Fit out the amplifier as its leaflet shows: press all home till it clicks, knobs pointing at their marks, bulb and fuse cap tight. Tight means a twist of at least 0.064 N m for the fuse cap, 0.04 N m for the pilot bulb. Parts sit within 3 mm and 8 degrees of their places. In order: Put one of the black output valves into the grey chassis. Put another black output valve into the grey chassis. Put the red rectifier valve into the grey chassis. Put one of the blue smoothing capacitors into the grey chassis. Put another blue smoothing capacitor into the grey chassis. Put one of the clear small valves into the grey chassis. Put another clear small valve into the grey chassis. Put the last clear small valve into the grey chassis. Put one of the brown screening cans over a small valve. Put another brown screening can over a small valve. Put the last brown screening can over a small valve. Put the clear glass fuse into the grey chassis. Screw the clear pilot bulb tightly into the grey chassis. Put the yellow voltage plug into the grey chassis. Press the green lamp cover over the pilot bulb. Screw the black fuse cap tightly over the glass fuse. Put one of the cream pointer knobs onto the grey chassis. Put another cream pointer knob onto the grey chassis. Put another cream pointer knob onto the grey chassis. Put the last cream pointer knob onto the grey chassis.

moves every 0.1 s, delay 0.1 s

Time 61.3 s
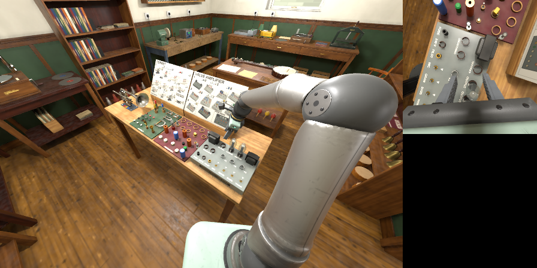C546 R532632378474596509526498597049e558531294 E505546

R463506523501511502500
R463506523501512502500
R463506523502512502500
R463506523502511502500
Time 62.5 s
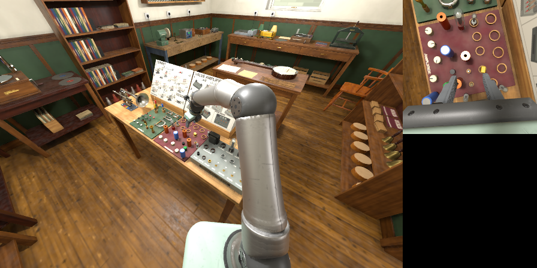C546 R482640407476593527571498570049e532545316 E505546

R463506522502512501500
R463506522502511502500
R464507522502511502500
R464508522501510501500
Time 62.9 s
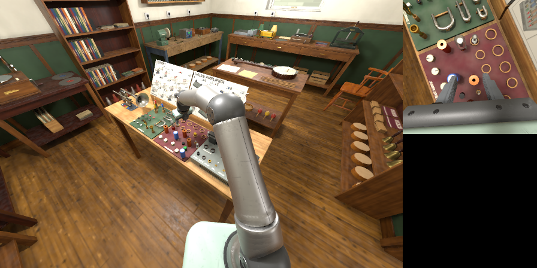C546 R466643417479592533583499556049e518554322 E505546

R467511523501509501500
R472515526501507501500
R478518525501504501500
R485522522
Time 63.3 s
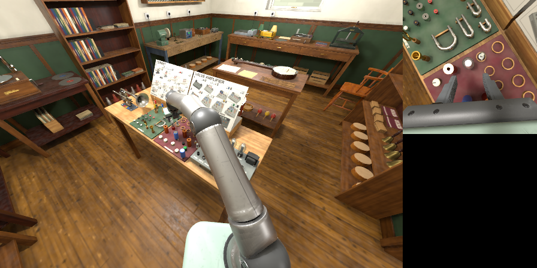C546 R452648428482592536589499546049e505569328 E505546

R490522517
R494522512
R497519508
R498516504
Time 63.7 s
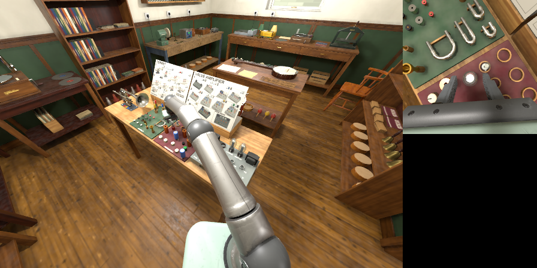C546 R448658434482592536589499545049e501586334 E505546

R499513502
R499509501
R500504501
R500501500
